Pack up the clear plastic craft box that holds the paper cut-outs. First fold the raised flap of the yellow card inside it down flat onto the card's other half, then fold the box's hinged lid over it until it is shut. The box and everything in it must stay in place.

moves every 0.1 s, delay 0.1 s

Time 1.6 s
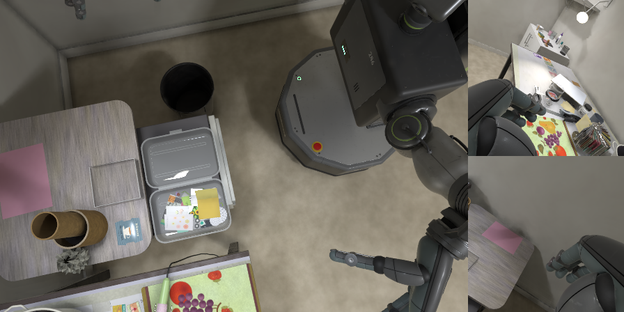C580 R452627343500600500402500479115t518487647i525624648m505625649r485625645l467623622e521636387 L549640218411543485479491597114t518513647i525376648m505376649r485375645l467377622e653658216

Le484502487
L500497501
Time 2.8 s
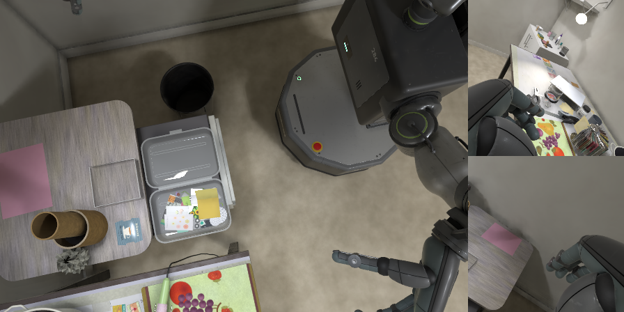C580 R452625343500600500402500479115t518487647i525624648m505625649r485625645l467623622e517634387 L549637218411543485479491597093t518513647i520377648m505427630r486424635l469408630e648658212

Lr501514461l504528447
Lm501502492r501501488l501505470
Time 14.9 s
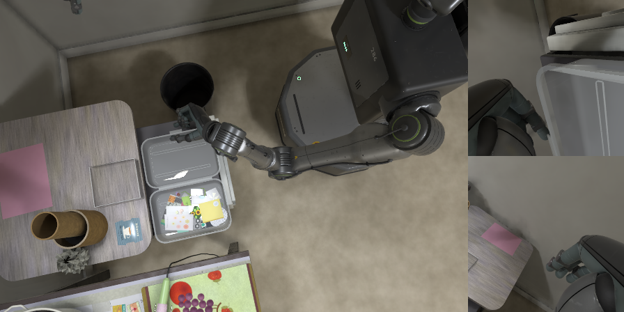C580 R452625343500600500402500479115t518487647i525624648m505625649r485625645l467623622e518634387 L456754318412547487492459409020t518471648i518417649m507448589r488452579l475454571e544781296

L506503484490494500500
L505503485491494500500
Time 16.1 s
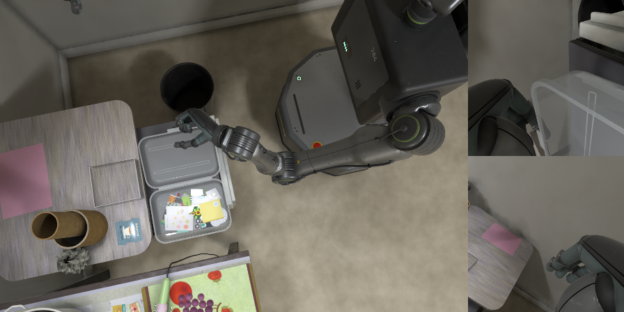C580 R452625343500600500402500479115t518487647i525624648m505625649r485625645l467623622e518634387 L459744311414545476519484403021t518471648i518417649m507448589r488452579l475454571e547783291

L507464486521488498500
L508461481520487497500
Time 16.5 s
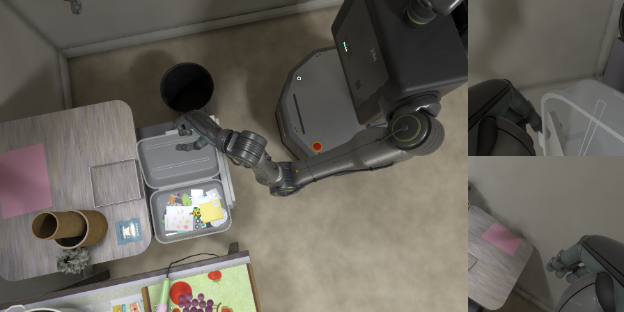C580 R452625343500600500402500479115t518487647i525624648m505625649r485625645l467623622e518634387 L461733306418553476532507406021t518471648i518417649m507448589r488452579l475454571e544777280

L510463470517485494500i499501499
L511466467517484494500
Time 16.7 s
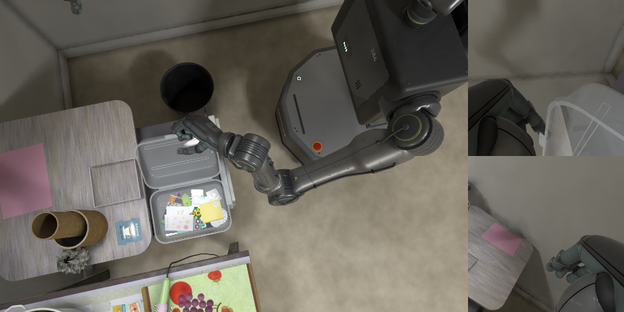C580 R452625343500600500402500479115t518487647i525624648m505625649r485625645l467623622e518634387 L462727302422558476540516410021t518471648i518417649m507448589r488452579l475454571e541771272

L512470465516483494500
L512475463516482494500
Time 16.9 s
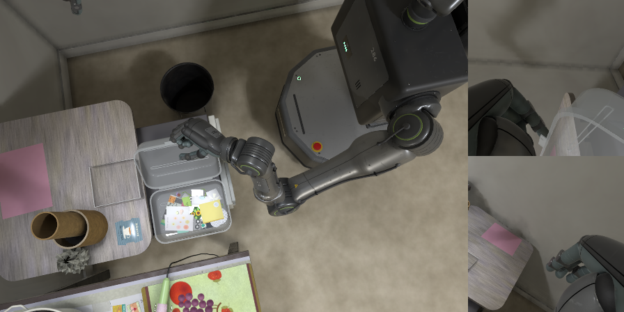C580 R452625343500600500402500479115t518487647i525624648m505625649r485625645l467623622e518634387 L464721296427563475549523416020t518471648i518418649m507448589r488452579l475454571e540765264

L513479462515482495500
L512484462515482496500
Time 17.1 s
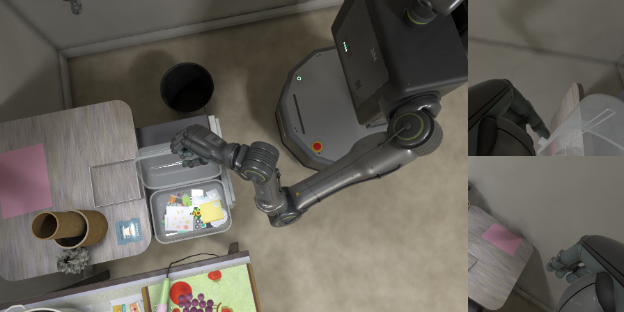C580 R452625343500600500402500479115t518487647i525624648m505625649r485625645l467623622e518634387 L466717290432568474558528423020t518471648i518418649m507448589r488452579l475454571e540760256

L513488463515482497500
L512493463516482499500i500499501
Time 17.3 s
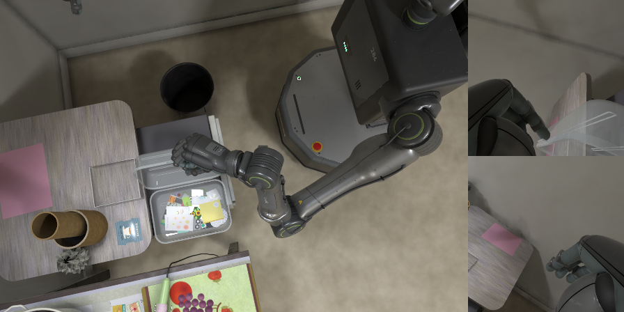C580 R452625343500600500402500479115t518487647i525624648m505625649r485625645l467623622e518634387 L469714283437573473566533433020t518471648i518418649m507448589r488452579l475454571e542755249

L512497463516483502500
L512502463516484505500
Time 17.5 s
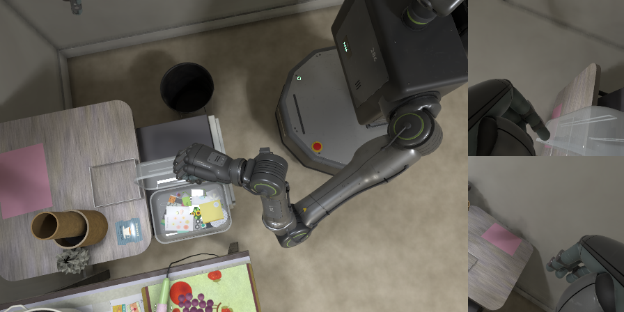C580 R452625343500600500402500479115t518487647i525624648m505625649r485625645l467623622e518634387 L471713277440576474573538443021t518471648i518418649m507448589r488452579l475454571e546753242

L511506465516485508500
L512509468515486512500
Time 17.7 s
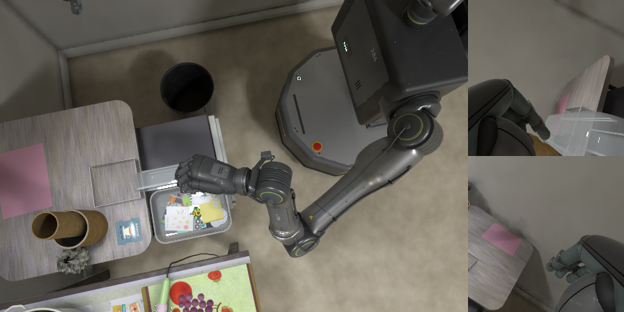C580 R452625343500600500402500479115t518487647i525624648m505625649r485625645l467623622e518634387 L473714271441577476577545455021t518471648i518417650m507448589r488452579l475454571e552752236

L514510471514487515500
L518510475512488517500
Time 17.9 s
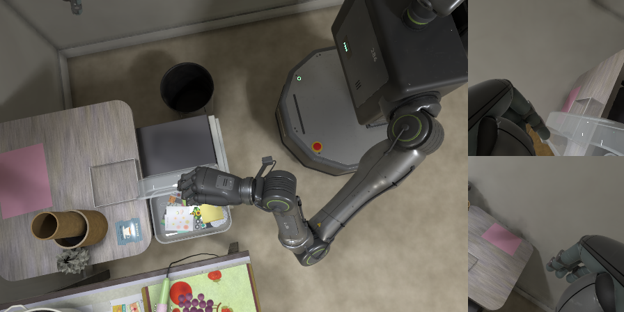C580 R452625343500600500402500479115t518487647i525624648m505625649r485625645l467623622e518634387 L474715265439576478578553466021t518471648i518417650m507448589r488452579l475454571e560755230

L522511477510489519500
L527515479509489519500
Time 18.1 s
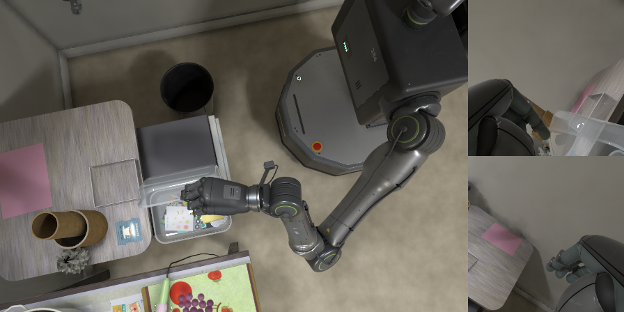C580 R452625343500600500402500479115t518487647i525624648m505625649r485625645l467623622e518634387 L476716261435573479576560474021t518471648i518417650m507448589r488452579l475454571e569758226

L530520479509489519500
L532524480510489518500
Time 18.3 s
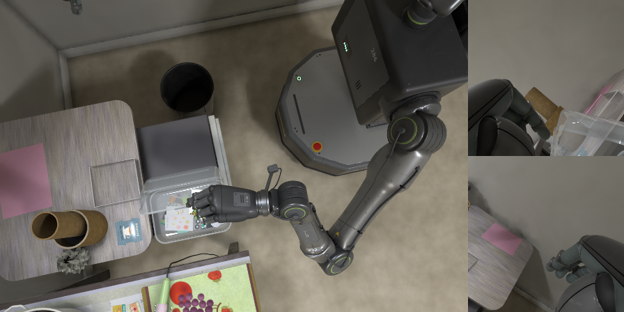C580 R452625343500600500402500479115t518487647i525624648m505625649r485625645l467623622e518634387 L480719256428566479569571485021t518471648i518417650m507448589r488452579l475454571e580763223

L532526481511488517500
L527527482513487515500
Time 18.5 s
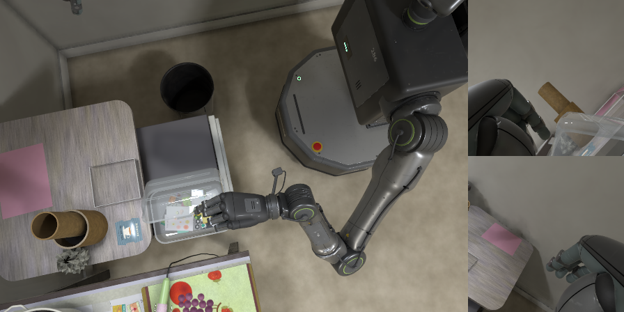C580 R452625343500600500402500479115t518487647i525624648m505625649r485625645l467623622e518634387 L485722253422559478562579494021t518471648i518417650m507448589r488452579l475454571e591769222

L521528484515487513500
L515528486517487512500
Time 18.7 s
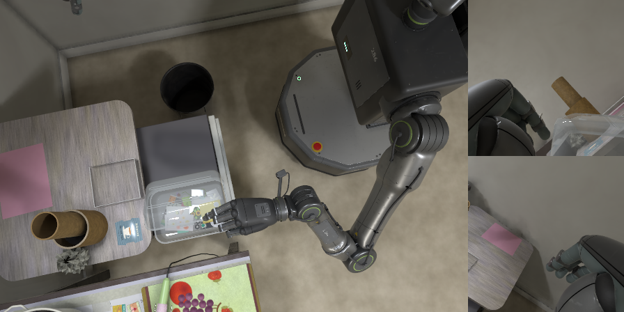C580 R452625343500600500402500479115t518487647i525624648m505625649r485625645l467623622e518634387 L490726249419554476554584504021t518471648i518417650m507448589r488452579l475454571e601775224

L512528488517487511500
L510528489518487510500
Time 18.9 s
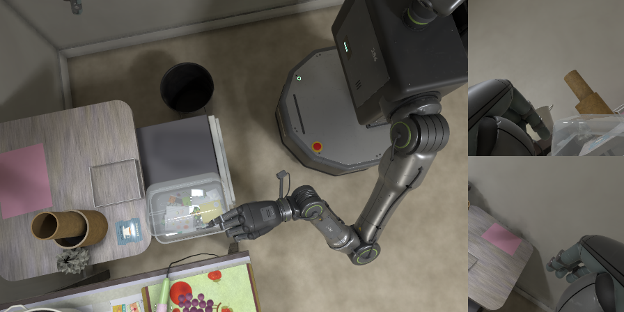C580 R452625343500600500402500479115t518487647i525624648m505625649r485625645l467623622e518634387 L493731247417550476548586516021t518471648i518417650m507448589r488452579l475454571e606782230

L509529491518487509500
L508529492517489508500
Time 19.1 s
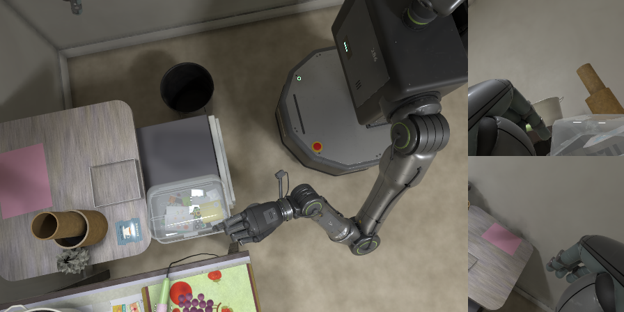C580 R452625343500600500402500479115t518487647i525624648m505625649r485625645l467623622e518634387 L494736244416548475541587528021t518471648i518417650m507448589r488452579l475454571e610789237

L508528493515491507500
L510521493508495506500
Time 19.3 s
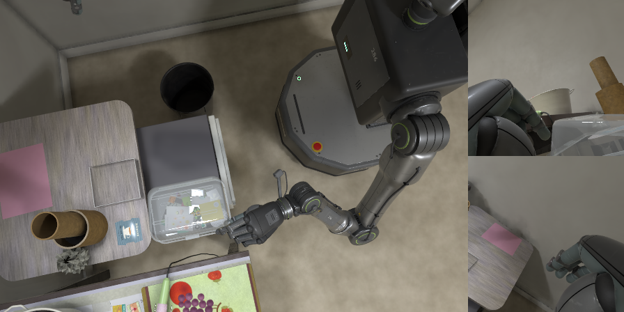C580 R452625343500600500402500479115t518487647i525624648m505625649r485625645l467623622e518634387 L496741243415546475534585540021t518471648i518417650m507448589r488452579l475454571e612795244

L514514494501500504500
L515508495495505502500
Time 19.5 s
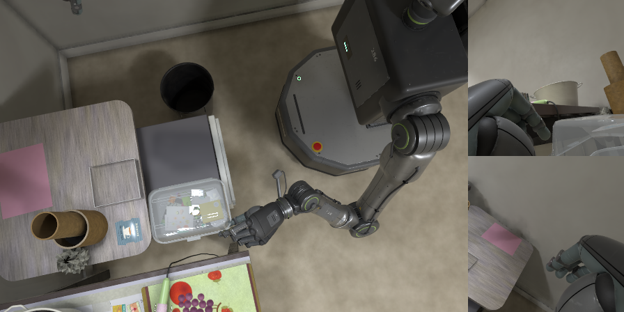C580 R452625343500600500402500479115t518487647i525624648m505625649r485625645l467623622e518634387 L497745241414545475530583547021t518472648i518417650m507448589r488452579l475454571e615798249

L514505497493509500500
L509502499495508499500
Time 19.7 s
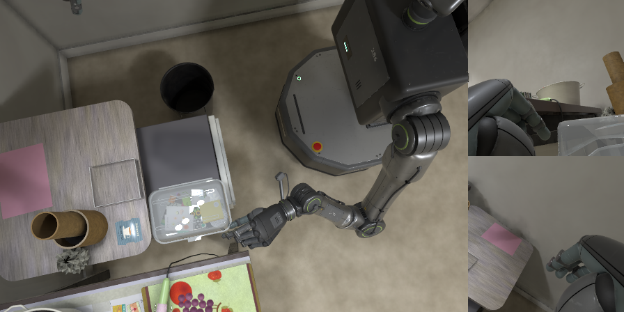C580 R452625343500600500402500479115t518487647i525624648m505625649r485625645l467623622e518634387 L500747240413543475529585545021t518472648i518417650m507448589r488452579l475454571e621797247

L505501500497505499500
hold
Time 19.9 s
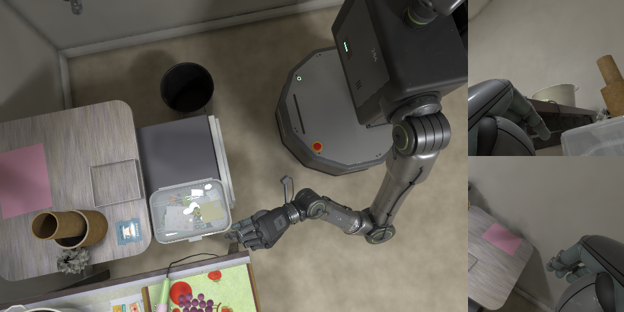C580 R452625343500600500402500479115t518487647i525624648m505625649r485625645l467623622e518634387 L501747240412543478532586540021t518472648i518417650m507448589r488452579l475454571e627794242

hold
hold
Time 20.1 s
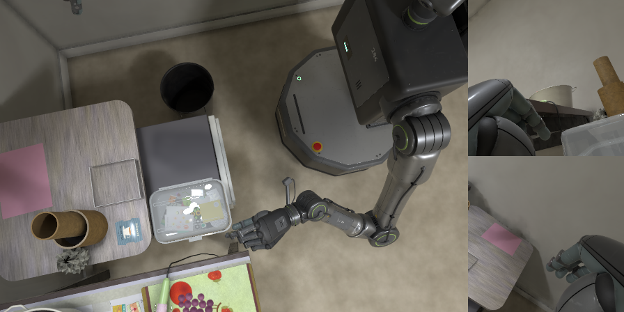C580 R452625343500600500402500479115t518487647i525624648m505625649r485625645l467623622e518634387 L502748240412543479533586539021t518472648i518417650m507448589r488452579l475454571e628793241

L506494501497503500500
L512490501494506499500t500501500
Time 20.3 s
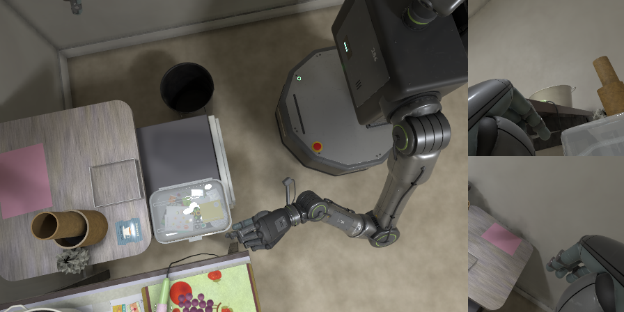C580 R452625343500600500402500479115t518487647i525624648m505625649r485625645l467623622e518634387 L502748240412543479533586539021t518472648i518417650m507448589r488452579l475454571e628793241

L515485502492509498500t500504500i500496500
L514482503491511497500t500501500i500500499
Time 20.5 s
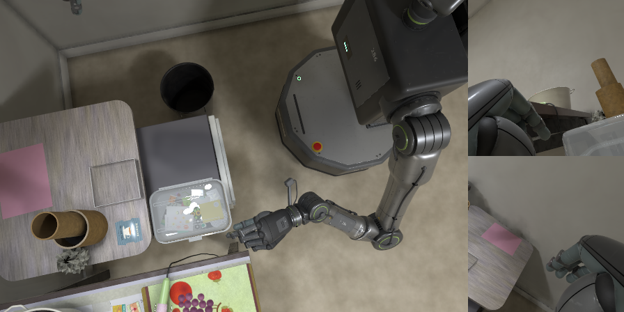C580 R452625343500600500402500479115t518487647i525624648m505625649r485625645l467623622e518634387 L503746240412542481534587535021t518472648i518417650m507448589r488452579l475454571e631790237

L511479504491512496500t500503500i500497500
L509478503492512495500t500501500i500499500
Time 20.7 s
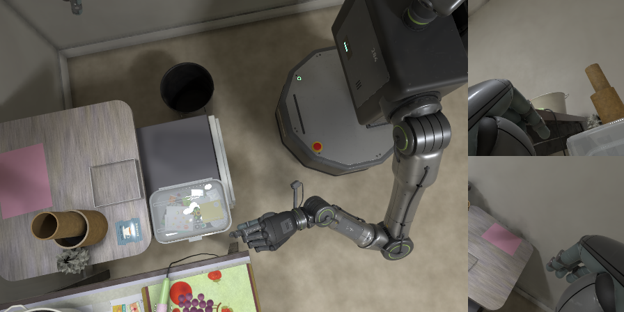C580 R452625343500600500402500479115t518487647i525624648m505625649r485625645l467623622e518634387 L506744241411543484537588529024t518474648i518415649m507448589r488452579l475454571e635782229

L506476503493512493500t500504500i500496500
L504474503494512491500t500501500i500499500
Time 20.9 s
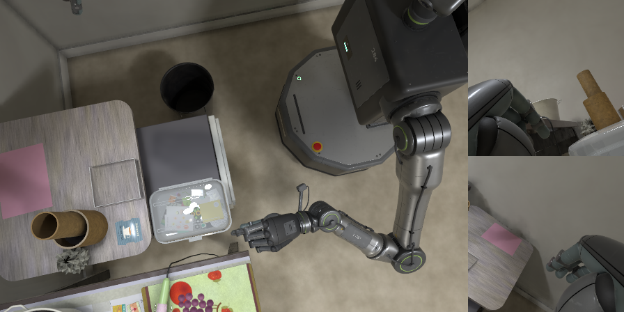C580 R452625343500600500402500479115t518487647i525624648m505625649r485625645l467623622e518634387 L507741241411545488541588521026t518475648i518414649m507448589r488452579l475454571e639772221

L502472504495512490500t500504500i500496500
L502472504495511489500t500501500i500499500
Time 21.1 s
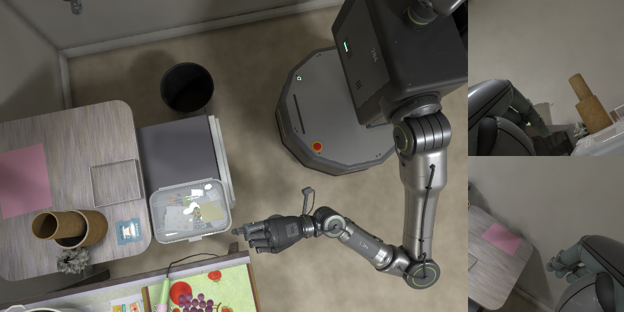C580 R452625343500600500402500479115t518487647i525624648m505625649r485625645l467623622e518634387 L508737242413548492547587515028t518476648i518412649m507448589r488452579l475454571e640758212

L501471505495509488500t500504500i500496500
L501470505496507488500t500501500i500499500
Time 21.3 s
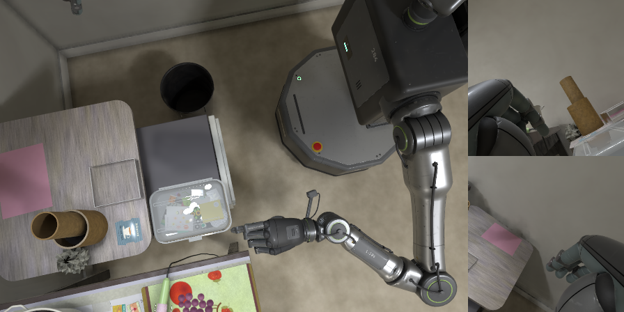C580 R452625343500600500402500479115t518487647i525624648m505625649r485625645l467623622e517634387 L508733242416554497553584509030t518478648i518411649m507448589r488452579l475454571e641741204

L501470506496505488500t500504500i500496500
L501472506496504489500t500506500i500494500
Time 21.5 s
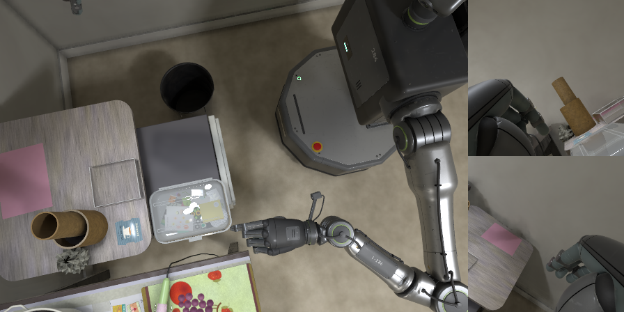C580 R452625343500600500402500479115t518487647i525624648m505625649r485625645l467623622e517634387 L508729243419558499558581505032t518479648i518409649m507448589r488452579l475454571e640724200

L502480504497503492500t500509500i500491500
Lt500511500i500490500
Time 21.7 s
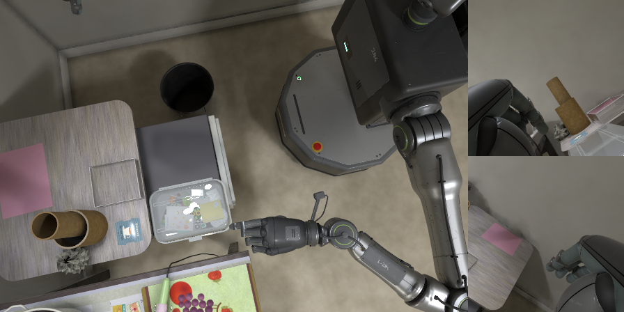C580 R452625343500600500402500479115t518487647i525624648m505625649r485625645l467623622e517634387 L509724244424565500565576501037t518482648i518406649m507448589r488452579l475454571e639708198

L502495501499500498500t501511500i500490500
Lt501509500i500492500
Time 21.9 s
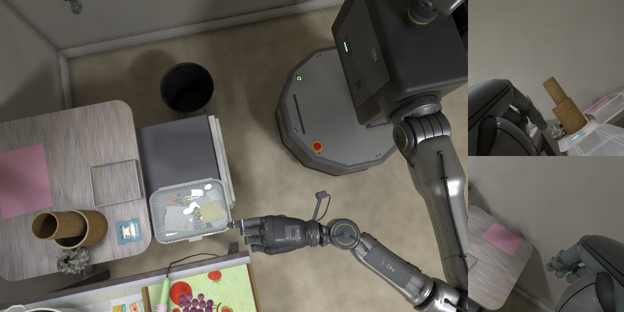C580 R452625343500600500402500479115t518487647i525624648m505625649r485625645l467623622e517634387 L509722245426567500567574499046t517488648i518400649m507448589r488452579l475454571e638699198

L501498501t500505500
hold
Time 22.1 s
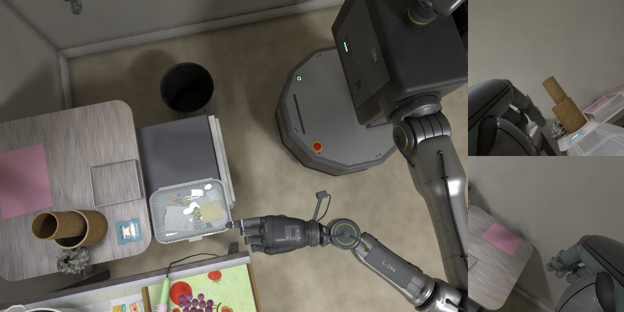C580 R452625343500600500402500479115t518487647i525624648m505625649r485625645l467623622e518634387 L509721245427568500568573499056t518495648i518394649m507448589r488452579l475454571e638698198

hold
hold
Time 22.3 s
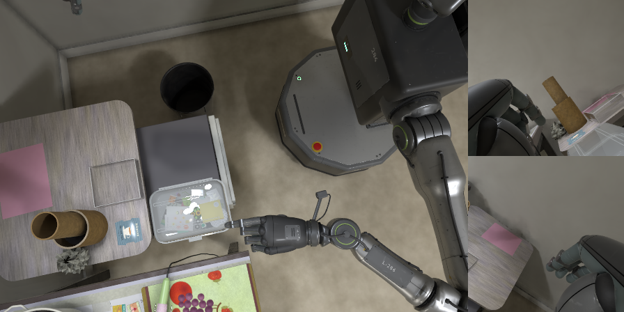C580 R452625343500600500402500479115t518487647i525624648m505625649r485625645l467623622e518634387 L509721245427568499568573499059t518497648i518392649m507448589r488452579l475454571e638699198

hold
hold
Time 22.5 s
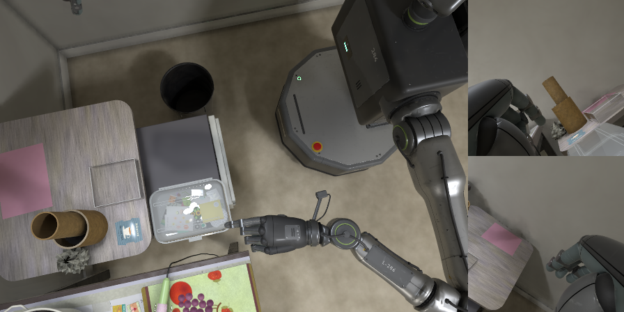C580 R452625343500600500402500479115t518487647i525624648m505625649r485625645l467623622e518634387 L509721245427568499568573499059t518497648i518392649m507448589r488452579l475454571e638699198

hold
hold
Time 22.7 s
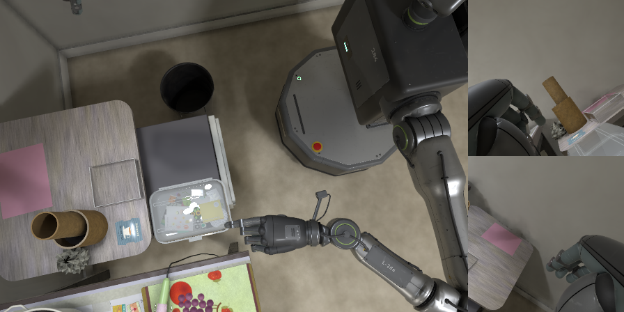C580 R452625343500600500402500479115t518487647i525624648m505625649r485625645l467623622e518634387 L509721245427568499568573499059t518497648i518392649m507448589r488452579l475454571e638699198

hold
hold
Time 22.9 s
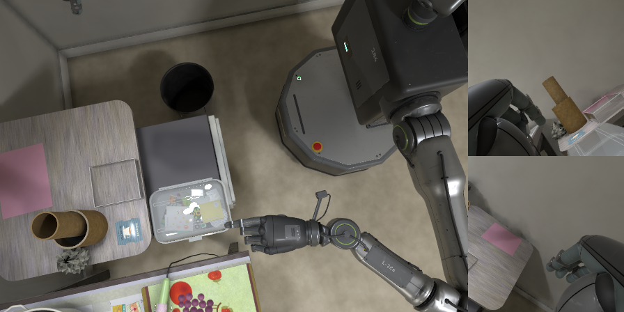C580 R452625343500600500402500479115t518487647i525624648m505625649r485625645l467623622e518634387 L509721245427568499568573499059t518497648i518392649m507448589r488452579l475454571e638699198

hold
hold
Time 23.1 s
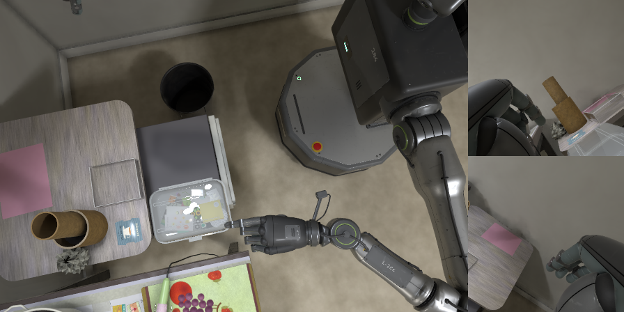C580 R452625343500600500402500479115t518487647i525624648m505625649r485625645l467623622e518634387 L509721245427568499568573499059t518497648i518392649m507448589r488452579l475454571e638699198

done
